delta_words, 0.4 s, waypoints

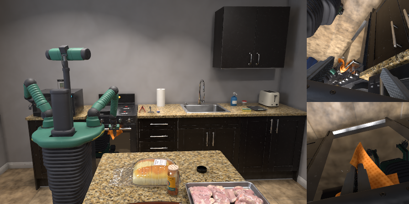R -427 829 2303, -3 90 42, -100 -1 -5, 4. L -1063 547 2192, 65 72 25, -36 0 93, 110. Base. Camera 1544, 0 20 98, 100 1 0

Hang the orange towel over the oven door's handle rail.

R down 8 tipaway 0 close 4 L right 0 B500500500
